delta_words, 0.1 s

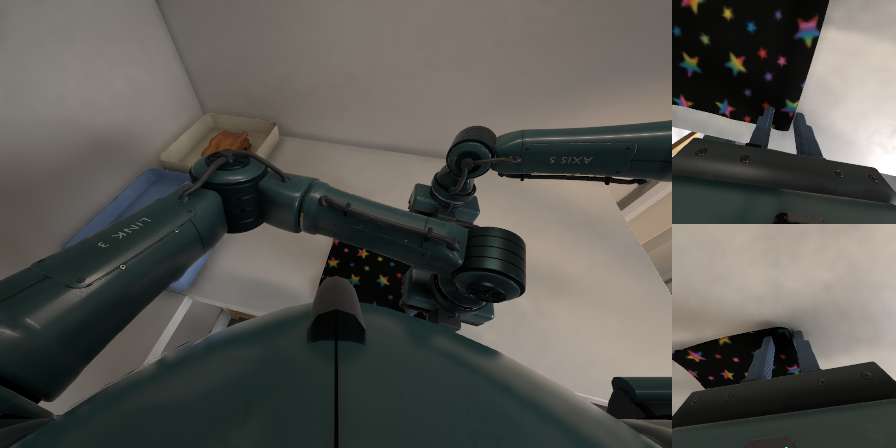R 184 436 305, -9 99 -7, 97 7 -25, 29. L 147 436 151, -5 99 10, 97 7 -24, 29. Base. Head 0 52. Camera 1251, 0 78 62, 100 0 0

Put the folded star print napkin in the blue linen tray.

R left 5 down 1 away 1 close 9 L left 4 down 1 away 1 close 10 B500500500 E501499
